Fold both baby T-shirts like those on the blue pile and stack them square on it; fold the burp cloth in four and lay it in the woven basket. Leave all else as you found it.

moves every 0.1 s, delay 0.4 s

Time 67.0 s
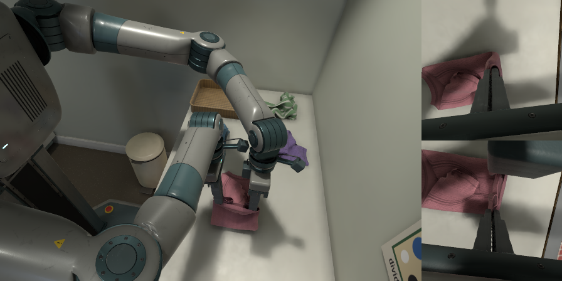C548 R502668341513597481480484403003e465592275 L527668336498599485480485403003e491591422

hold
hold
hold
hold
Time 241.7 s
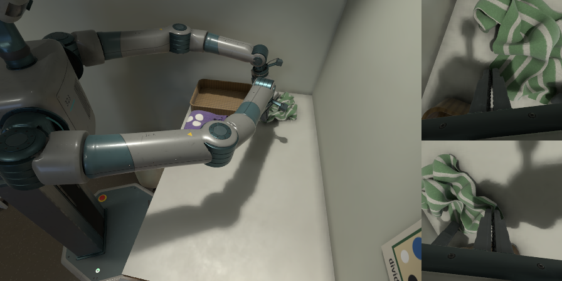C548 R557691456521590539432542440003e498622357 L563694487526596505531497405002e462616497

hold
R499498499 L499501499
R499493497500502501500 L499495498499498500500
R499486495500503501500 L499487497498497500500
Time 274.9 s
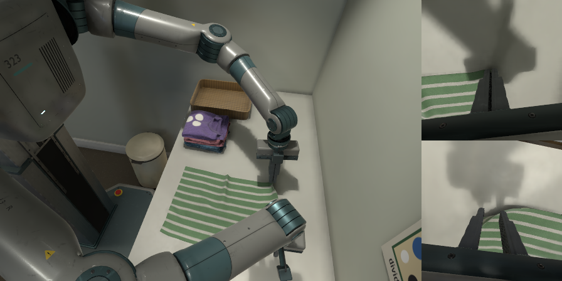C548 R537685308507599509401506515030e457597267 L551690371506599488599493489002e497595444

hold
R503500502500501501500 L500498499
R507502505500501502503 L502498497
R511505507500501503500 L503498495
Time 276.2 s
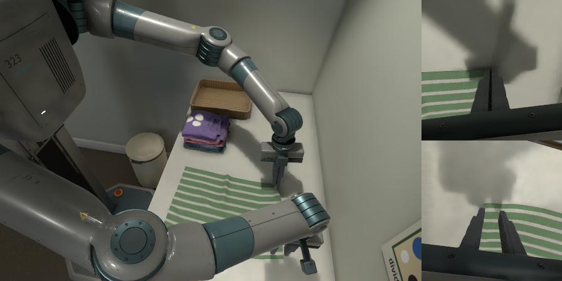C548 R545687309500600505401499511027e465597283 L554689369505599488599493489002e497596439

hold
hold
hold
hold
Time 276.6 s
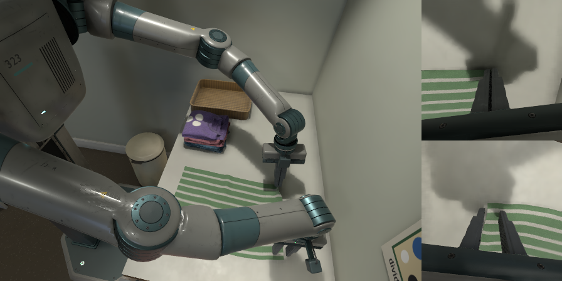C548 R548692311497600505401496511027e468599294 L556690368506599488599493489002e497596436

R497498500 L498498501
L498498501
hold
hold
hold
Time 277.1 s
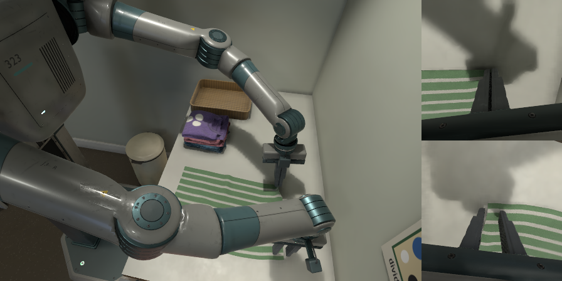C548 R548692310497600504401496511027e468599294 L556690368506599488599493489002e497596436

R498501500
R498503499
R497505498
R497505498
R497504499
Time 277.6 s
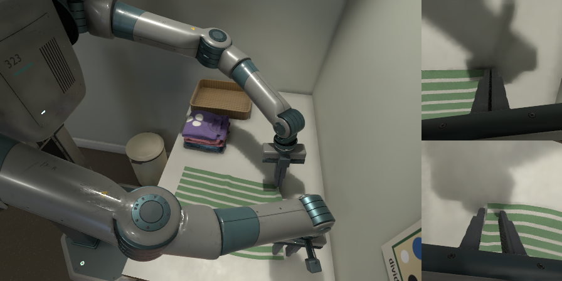C548 R547692310497600504401496511027e468599293 L555690368506599488599493489002e497596437

R498503500
R498502500
R498501501500500500495
R496501501
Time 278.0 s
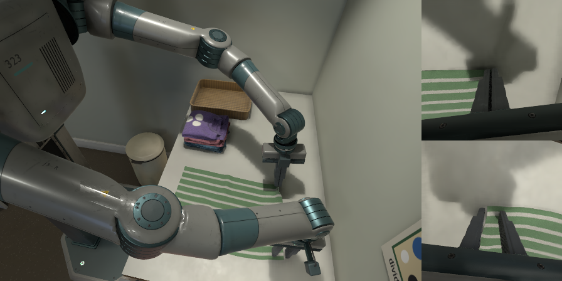C548 R547694309497600504401496511027e468600294 L555690368506599488599493489002e497596437

R495502501500500499493
R494501500
R494501500500500500494
R494501500
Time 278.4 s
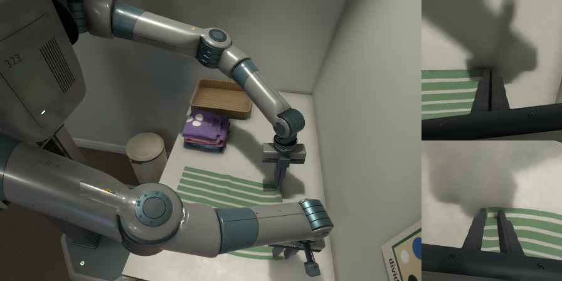C548 R547695309496600504401496511022e468601296 L555689368506599488599493489002e497596437

R494502500500500500497
R494501500
R494501500500500500495
R494501500
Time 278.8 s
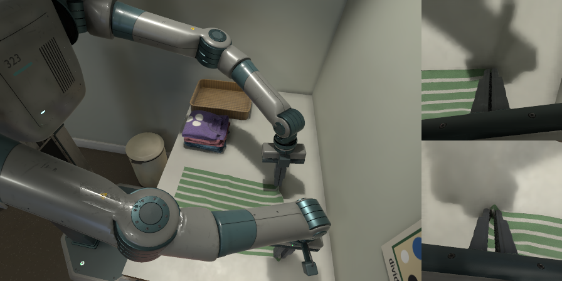C548 R546695310497600504401497511010e468601293 L555689368506599488599493489002e497596437

R494501501
hold
R495501500
hold
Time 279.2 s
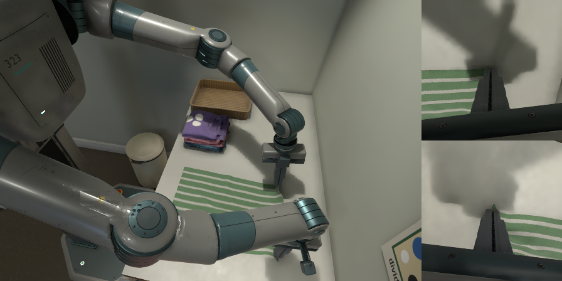C548 R546695310497600504401497511002e467601291 L555690368506599488599493489002e497596437

hold
hold
R496497500500501500500 L498496501500501499500
R494492500500501499500 L496492501500502499500
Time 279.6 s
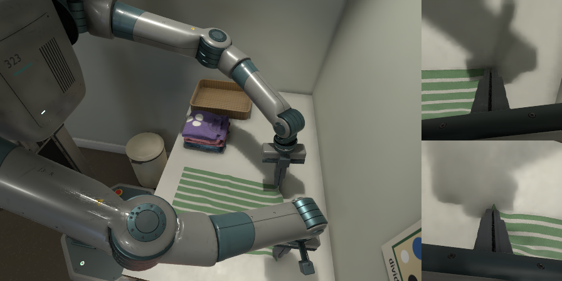C548 R545695310497600504401497511002e467601290 L555690368506599488599493489002e497596437

R492485501500502497500 L494487501500503499500
R490478502499502496500 L491483501500504498500
R486473502499502496500 L487480502500506498500
R483470503499502496500 L484478504500507497500
R480468503500502495500 L482475505500508497500e503483520
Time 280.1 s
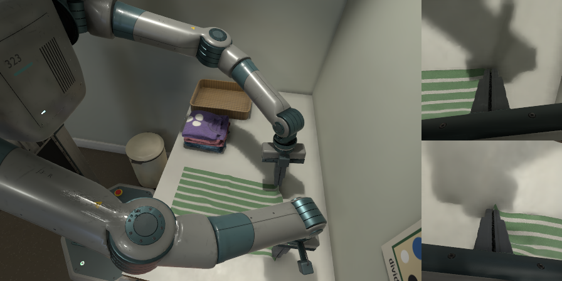C548 R544694310497600503401497512002e466601288 L555689368506599488599492488002e497595438

R477468504500502495500 L480473505500508496500
R473468505500502494500 L475472505500509496500
R470470507499502495500 L472473506499509496500
R468473508499502495500 L469474507499508495500
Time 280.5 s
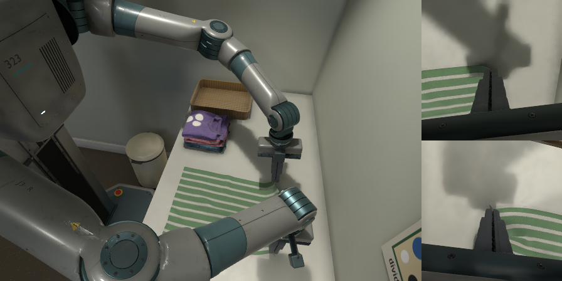C548 R540686310503600502401503514002e462596275 L551682368508599487598489481002e498591444

R468476509499502495500 L468477508499508495500
R467480509499502494500 L467481508499509495500
R465485509499501494500 L466485509500509495500
R462488509499501494500 L463489509500509495500e496492521
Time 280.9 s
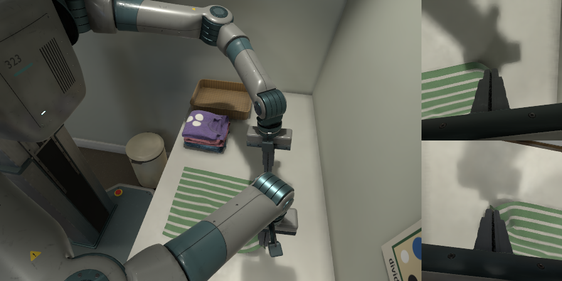C548 R531675312511599501402511517002e456590262 L543673370513598486594484471002e499584454

R460491510500501494500 L460492509500509494500e496493519
R459492510500501494500 L459493508499510494500
R459494509499501494500 L459494508499510494500
R460498508499501494500 L460497508499509495500
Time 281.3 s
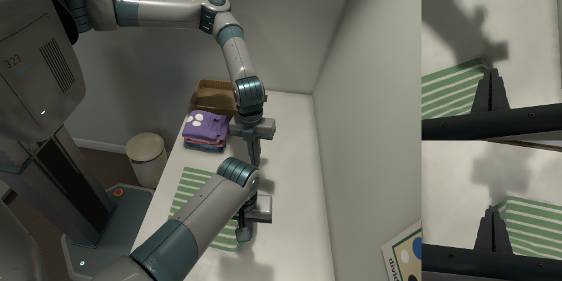C548 R519667315519598499404519518002e450586254 L532665373518597483589477461002e497580464

R461503509499501494500 L462502508499508495500
R462508508499501495500 L463507508499508495500
R464512509499501495500 L464512509499508494500
R464516509499501495500e493518500 L464517510498507494500
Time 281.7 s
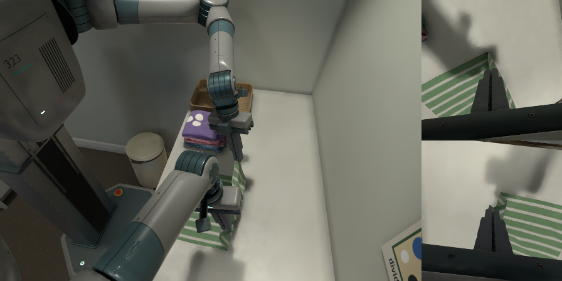C548 R505664318527596498406527520002e444587247 L517663376524595480582469451002e496578472

R464519509499501495500e493521501 L466520510498507494500
R464521508499501495500e492523501 L467521509498506495500
R465522507499501495500 L469522507499505495500
R468523505499500496500 L472523506499505496500
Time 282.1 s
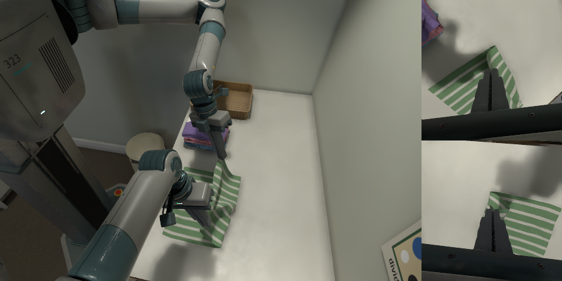C548 R491667321534594497408534520002e440592245 L504665379528593476574463444002e493581477

R472523505499500496500 L474524505499504496500
R477522505499500497500 L477523504499503497500
R481520505500500497500 L480521504499502497500
R486516503500500498500 L485516504499502498500e494514501
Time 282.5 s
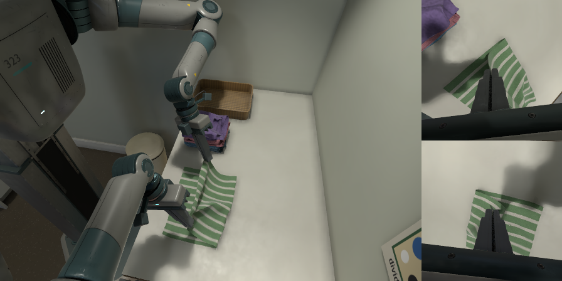C548 R479674324540592495411540521002e437600245 L492673382532590472567457439002e490590480

R490512502500500498500 L489511503
L494506502500501499500
R497502501
hold
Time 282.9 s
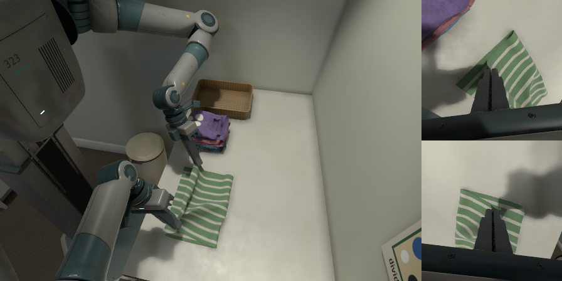C548 R470682326543590494412544521002e433609247 L484681384535589469563454437002e487600481

hold
hold
hold
R500499500
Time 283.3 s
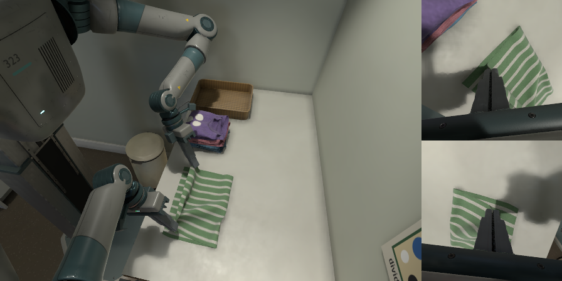C548 R467686326545589494413545521002e432612247 L481684384536588469561453437002e486603482

R501500500
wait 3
R501494499500500500500 L500494500
R503489498500500501500 L502489500501500501500
R506482497500500502500 L505480499501499502500
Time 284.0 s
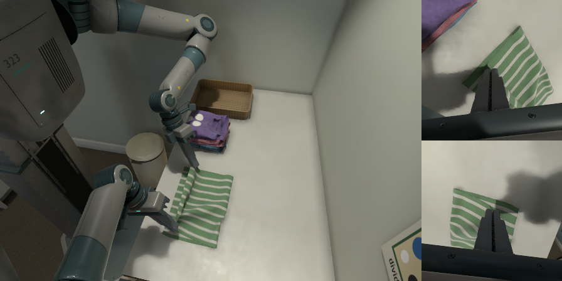C548 R468686326545589494413545521002e432612247 L481684384536588469561453437002e486603482

R507477497500500503500 L509474498502499503500
R511471496501500504500e510472494 L512468497502498504500
R515467495501500505500 L515466496502498504500
R519466494501500506500 L517466495502498504500
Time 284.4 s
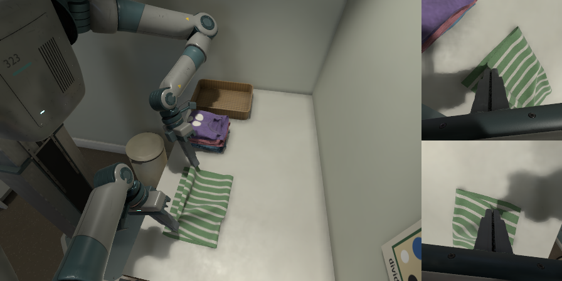C548 R469684326544590494413544521002e432611247 L482682384535588469561453436002e486601482

R521466494501500506500 L519469496502498505500
R524467494501499506500 L522471496502498505500
R526469495501499506500 L524472496502497506500
R529472494501499506500 L528473495502497506500
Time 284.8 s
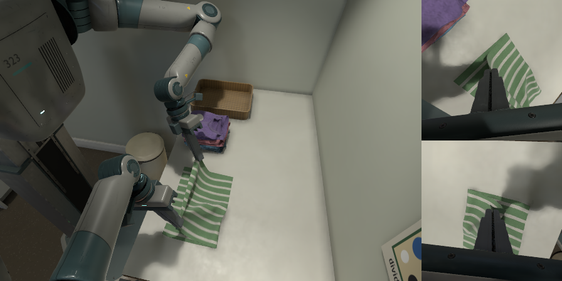C548 R474673324539592495410539521002e435602245 L487671383532591472565458437002e490592481

R531476493501499506500 L530476493502497506500
R533482492501499506500 L531481492502497505500e506477489
R533487492501499506500 L531487492502496505500
R533491493501500506500e512486508 L532493492502496505500
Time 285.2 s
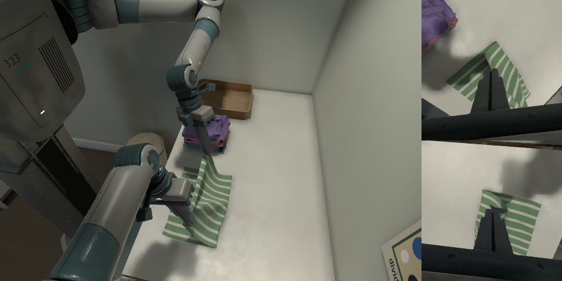C548 R483662322532595497407532521002e438591243 L495661381526593475570464438002e493581480

R533494494501500505500 L533496493502496505500
R532496494501500505500 L532499493502497505500
R529497494501500504500 L530499493502497504500
R524498493501500503500 L524499494502497503500
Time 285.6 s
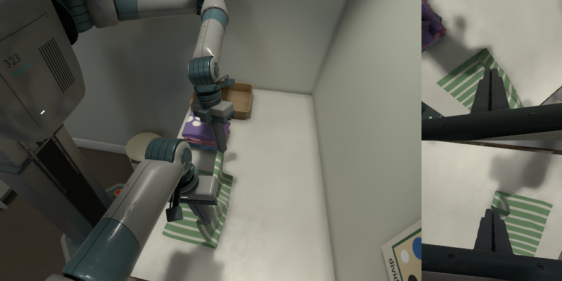C548 R495656319524597499405524520002e441584244 L507655378520596478575471440002e495572476

R518499494500500502500 L517499495501498502500
R510499496500500501500 L509498498
hold
hold
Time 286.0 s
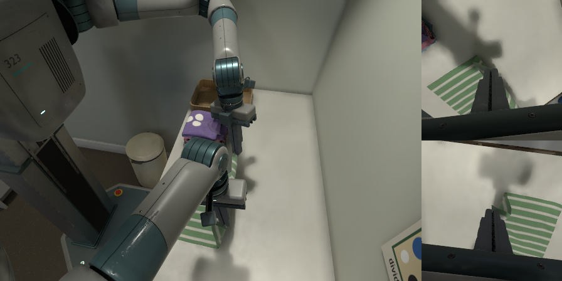C548 R507655317517598500404517520002e446580248 L519655376514597482579477443002e496570471

hold
R499499500
hold
hold
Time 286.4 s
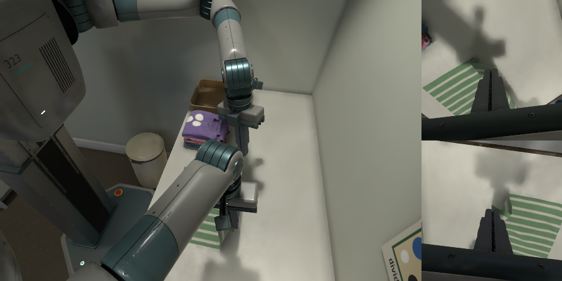C548 R510655316516599500403516520002e447580249 L522654375513598482580479444002e497570468

L500500500
hold
hold
hold
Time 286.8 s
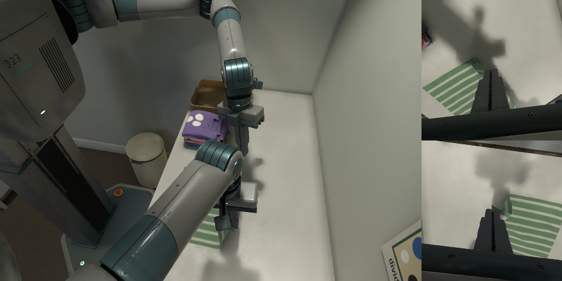C548 R511655316516599500403516520002e447580249 L522654375513597482580479444002e497570469

hold
R496497503500500499500 L495498503500499499500
R492496505499500498500 L491496505500499498500
R486494507499500496500 L485495507500499497500
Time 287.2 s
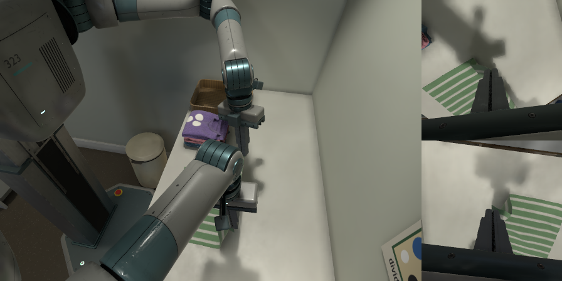C548 R510655316516599500403516520002e447580249 L522655375513597482580479444002e497571468

R481494509499500494500 L480495508501500496500
R475495510499500493500 L474496509501500495500
R471498511498500492500 L471498510500500494500e497499510
R469501511498500492500e496505498 L470502510500500494500e497501508
R468505512498500493500 L471506510500500494500e498504507
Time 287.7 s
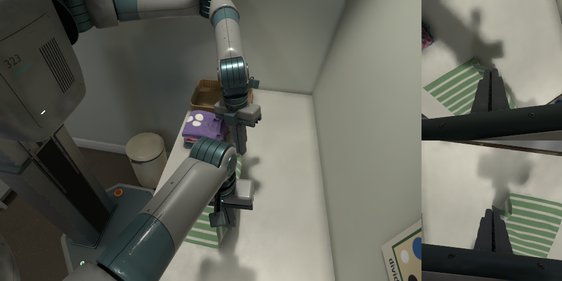C548 R508654317518598499404518520002e447580248 L520654376516597482580477444002e497570470

R468509511499500493500 L471509509500500494500
R468513511499500493500 L471512509500500493500
R470516509499500493500 L471514509500500493500
R471518509499500493500 L471516508500500494500
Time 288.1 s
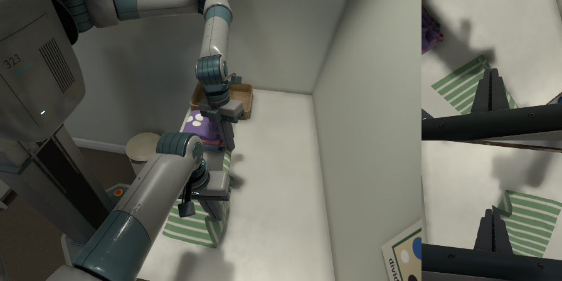C548 R499653321528596497406528520002e444581246 L510653379523596483578471444002e495570474

R473519508499501493500 L472518507500501494500
R475520507499501493500 L473520506501501495500
R476521507499501493500 L475523506501501495500
R476523507499501493500 L477524505500500495500
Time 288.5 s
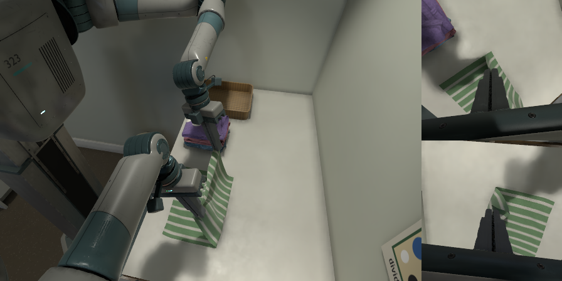C548 R488658324537593496409537519002e442587246 L500657382531593482575464444002e495574475

R476524507499501493500 L479525505500500495500
R477525506499501494500e494529509 L479524504500500495500
R480526506498501494500e495528509 L480525505500500495500
R482526507499500494500e503516512 L481525504500500496500
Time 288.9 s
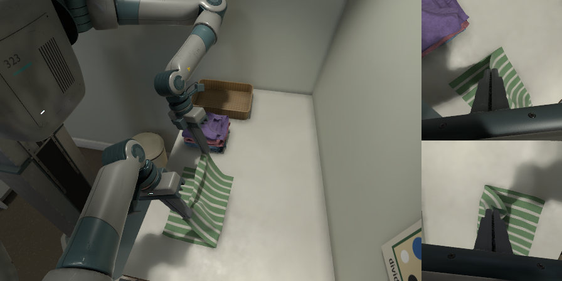C548 R479665327545589494413545520002e440596247 L491665385537591483572460443002e495583473

R486521509500499495500e527486520 L485521503500500497500
R490514506500499497500e551452531 L489515502
R492510506500500499500e569431551 L493511502500500498500
R493509501499501500500e574421573 L494509502
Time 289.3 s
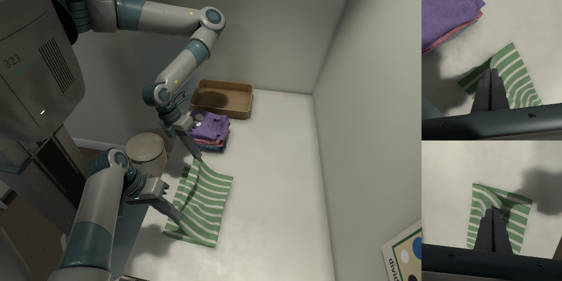C548 R471674329552585493417552520002e438608250 L483674386543589483569455443002e493594470

R495508495497502500500e560434572 L494509502
R497506492496502500500e534463551 L495509502500500499500
R497505495e513489526 L496507502
R497503499
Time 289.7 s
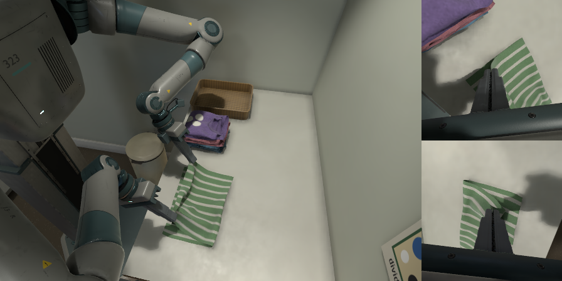C548 R467681332557582494420557519002e453597261 L479681387546587483568453443002e491601469

L499500499
hold
hold
hold
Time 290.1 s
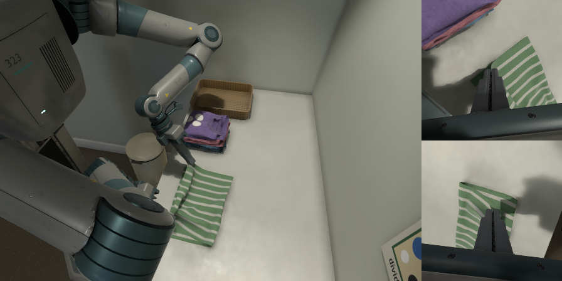C548 R465684331557582491421558519002e468582281 L478684388546587483567453443002e490605468

hold
R500496499 L501496499
R501493497501500501500 L503491499500499501500
R504488497502499502500e493484480 L506486498500499502500
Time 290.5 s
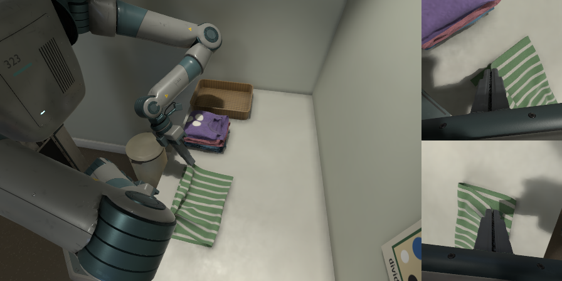C548 R465684331557582490420558519002e468582282 L478685388546587483567453443002e490605468

R507483496502499504500e488480472 L508481497500500503500
R511477495502500505500e483477462 L511476496500500504500
R514472494502500507500e478474458 L513472496500500504500
R516471494502500508500e474477455 L516470496500499505500
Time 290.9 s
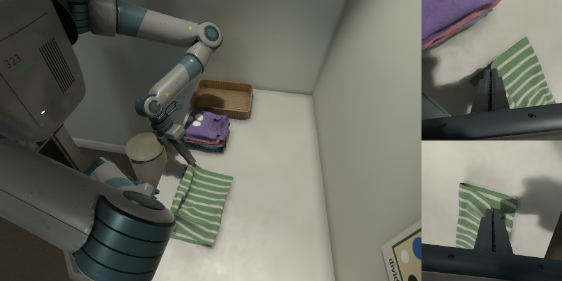C548 R466683330556582491420557519002e468581281 L478683388546587483568453444002e490604468

R518470494502500508500e474479460 L518468494499500505500
R520469494502500507500e475483463 L521469494499499506500
R522468493502499507500 L524470495499500506500
R525469492502499507500e483469482 L526470493500500506500
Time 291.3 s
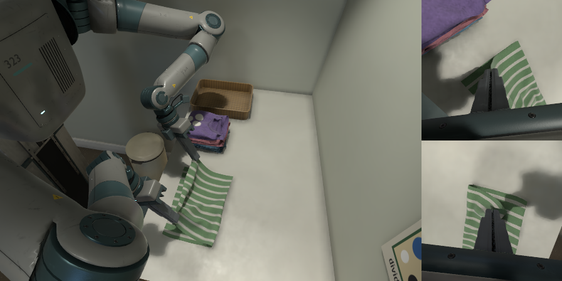C548 R470675329550586493416550520002e463573269 L483675386542589483570457444002e493596470

R528472492501500507500 L526472491500500506500
R530476492501500507500 L528475490500499506500
R533479492502500508500 L530479490500499506500
R534482491502500508500 L531482491500499506500
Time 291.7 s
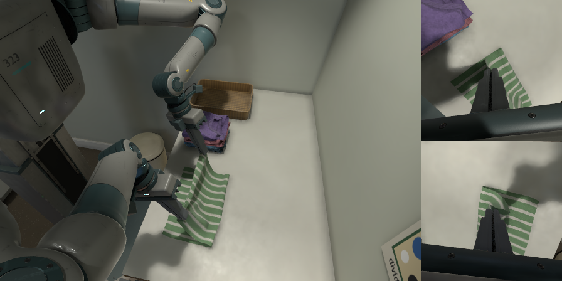C548 R478664326541591495411541521002e454565256 L491664384535592483574462444002e494583473

R535484491502500508500 L532485491500498506500
R535487491502500508500e501483506 L533487491500498506500
R535490491502500508500 L534490490500498506500e504490488
R535496491502500507500 L533495491501498505500
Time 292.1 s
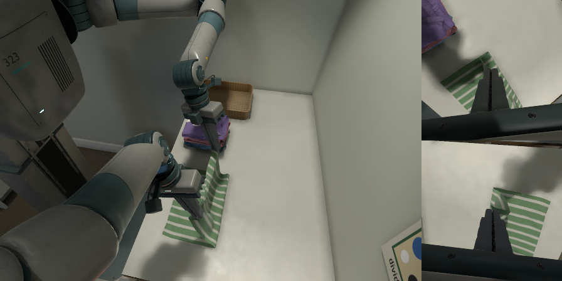C548 R489656323532595496408532521002e450553253 L502655381528595484577468445002e495573474

R533502491501500506500 L532501492501498505500
R531512491501500506500 L531511493501498504500
R530519492501501505500 L530518492500499504500
R529524493501501505500 L529525491500499503500
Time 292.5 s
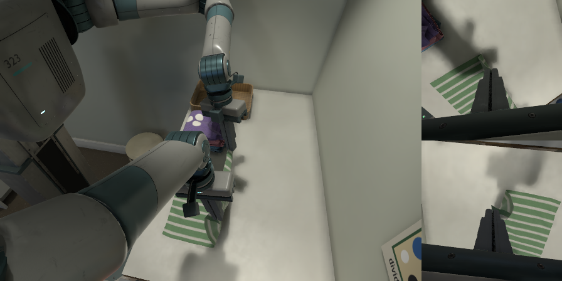C548 R502652319522598499405522522002e450547254 L514651377520597484581475446002e496568471

R529526493501501505500 L528527490500498503500
R528526493501501504500 L526528491500498503500
R528526493501501504500 L525527491500498503500
R526526494501501503500 L524525492501498503500
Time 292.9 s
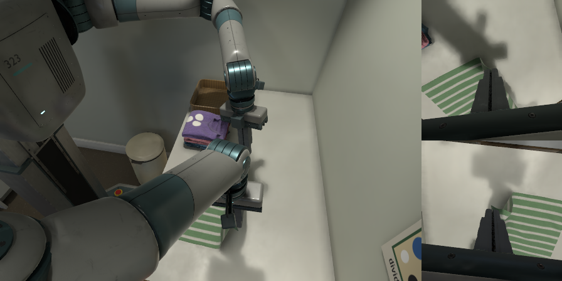C548 R514657316514599500404513523002e454551258 L526656374514598486583481448002e498570466

R525526494501501503500 L523524492501498503500e502517470
R524526494501501503500 L524524494e501516472
R525526493500501503500 L523525495500498502500
R525526494500501502500 L523526495
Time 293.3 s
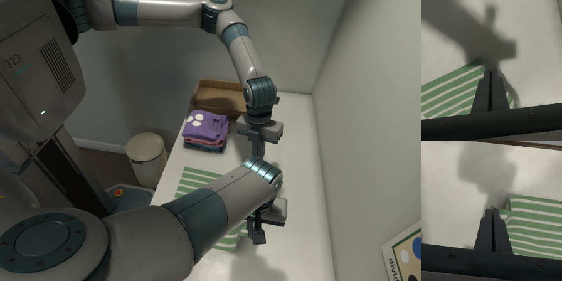C548 R525667314507600502403507524002e459560264 L536666371510599487585485449002e499577458

R525526495500500501500 L523526495500498501500
R522526495500500501500 L521525496
R519525495 L520523496500499500500
R516522495 L517520497500499500500
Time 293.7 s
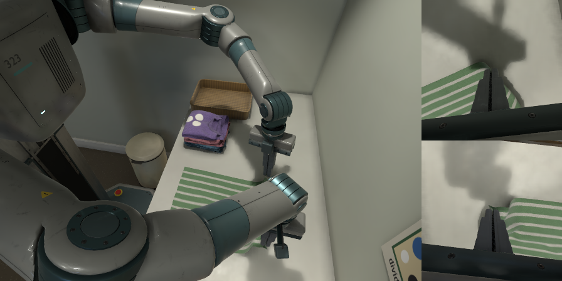C548 R535677311502600503403502525002e464571271 L545676368506599488587489451002e499583448

R513518495 L514517497
R511514496500500500500 L510513498500499500500
R508510497 L507509498
R504506499 L503505500
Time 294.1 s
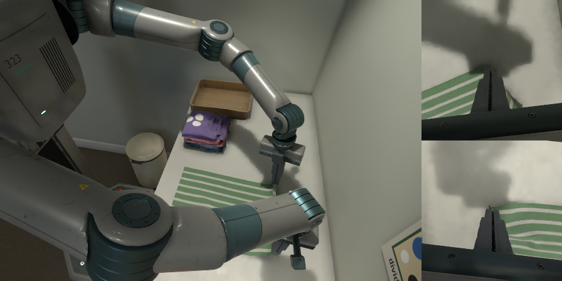C548 R543686309500600504403499525002e468582281 L554685367505599488587490452002e498591439

hold
hold
hold
hold
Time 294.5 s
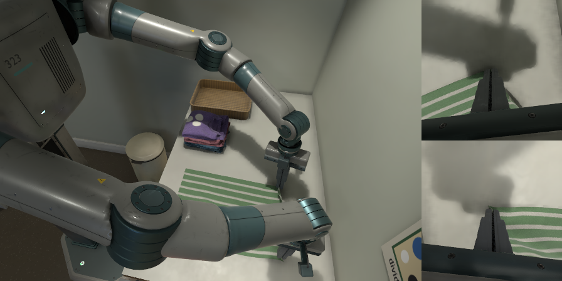C548 R548692308500600504403499525002e470590289 L557690365504599487588491453002e497595432

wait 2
R497498501 L499498500
hold
R497497500
R497498500
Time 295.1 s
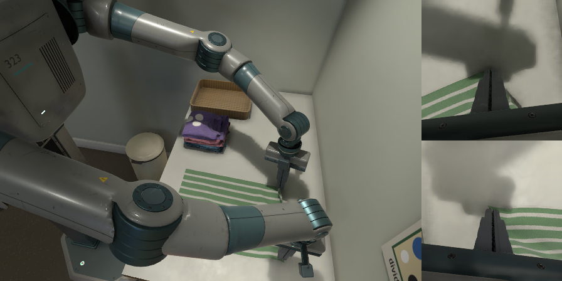C548 R548692308500600504403499525002e470591291 L558691366504599488588490453002e496596431

hold
hold
R498500500500500500514
R499501500
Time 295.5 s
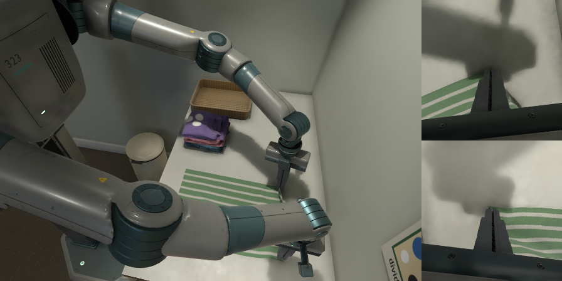C548 R548692308500600504403500525002e470590290 L558690365504599488588490453002e496596431

hold
R500499500500500500525
R500494499500501499500
R501489498501503498529
R501485496502506498500
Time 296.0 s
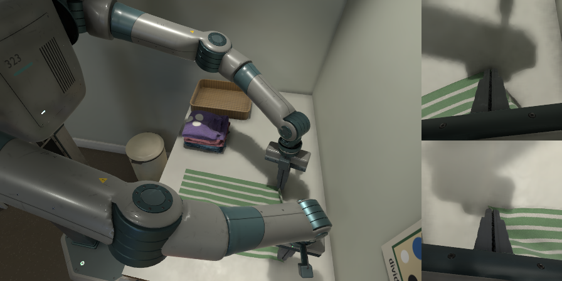C548 R548693308500600504403499525002e470591290 L558690365504599488588490453002e496596431

R501485496503509498500
R500485495503514498500
R500485496503518498503
R498487496503519499500
